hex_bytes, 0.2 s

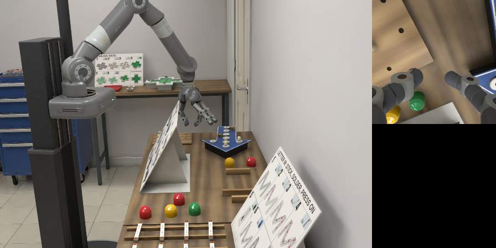R 8 585 2052, 5 100 -2, 87 -5 -49, 29, tips 0 -27 176, 30 119 162, 0 25 178, -30 124 157. Base. Camera 700, -1 28 96, 100 3 0

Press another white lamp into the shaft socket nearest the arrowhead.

85C5847E47EA7ED7B5CEF8008008008007F080D800800800800800800800800800
